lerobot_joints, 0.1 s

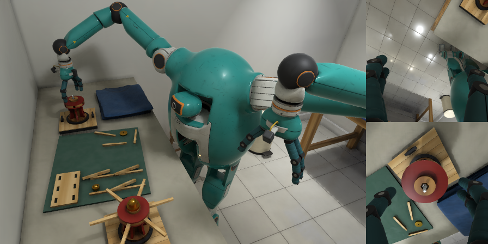R joints 18 120 -43 93 -58 62 -45, 280 -628 169, -1 -2 -100, -86 -51 1, 106, tips 0 -62 145, 12 60 147, -12 61 147. L joints 117 110 -80 124 -58 104 -48, 271 368 367, 0 0 -100, 0 -100 0, 126, tips 0 75 145, 12 -74 147, -12 -74 147. Torso joints 487. Base. Camera 769 502 792, -63 -53 -57, -66 75 4
{"right_j1.pos": 17.8, "right_j2.pos": 120.5, "right_j3.pos": -43.3, "right_j4.pos": 92.7, "right_j5.pos": -58.1, "right_j6.pos": 61.9, "right_j7.pos": -45.4, "right_grip.pos": 84, "right_thumb_x.pos": 0.0, "right_thumb_y.pos": -62.4, "right_thumb_z.pos": 145.4, "right_index_x.pos": 11.5, "right_index_y.pos": 60.3, "right_index_z.pos": 146.7, "right_middle_x.pos": -11.5, "right_middle_y.pos": 60.9, "right_middle_z.pos": 146.8, "left_j1.pos": 117.0, "left_j2.pos": 110.2, "left_j3.pos": -80.0, "left_j4.pos": 124.5, "left_j5.pos": -58.5, "left_j6.pos": 104.4, "left_j7.pos": -47.8, "left_grip.pos": 100, "left_thumb_x.pos": 0.0, "left_thumb_y.pos": 75.2, "left_thumb_z.pos": 145.4, "left_index_x.pos": 11.5, "left_index_y.pos": -74.0, "left_index_z.pos": 146.6, "left_middle_x.pos": -11.5, "left_middle_y.pos": -74.0, "left_middle_z.pos": 146.6, "t1.pos": 487.4, "forward.pos": 0.0, "left.pos": 0.0, "turn_left.pos": 0.0}

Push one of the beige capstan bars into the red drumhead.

{"right_j1.pos": 18.3, "right_j2.pos": 121.4, "right_j3.pos": -43.1, "right_j4.pos": 92.4, "right_j5.pos": -57.0, "right_j6.pos": 63.0, "right_j7.pos": -46.1, "right_grip.pos": 85, "right_thumb_x.pos": 0.0, "right_thumb_y.pos": -62.6, "right_thumb_z.pos": 145.4, "right_index_x.pos": 11.5, "right_index_y.pos": 60.6, "right_index_z.pos": 146.7, "right_middle_x.pos": -11.5, "right_middle_y.pos": 61.2, "right_middle_z.pos": 146.7, "left_j1.pos": 117.0, "left_j2.pos": 110.2, "left_j3.pos": -79.9, "left_j4.pos": 124.5, "left_j5.pos": -58.5, "left_j6.pos": 104.4, "left_j7.pos": -47.7, "left_grip.pos": 100, "left_thumb_x.pos": 0.0, "left_thumb_y.pos": 75.1, "left_thumb_z.pos": 145.4, "left_index_x.pos": 11.5, "left_index_y.pos": -74.1, "left_index_z.pos": 146.5, "left_middle_x.pos": -11.5, "left_middle_y.pos": -74.1, "left_middle_z.pos": 146.5, "t1.pos": 487.3, "forward.pos": 0.0, "left.pos": 0.1, "turn_left.pos": 0.0}
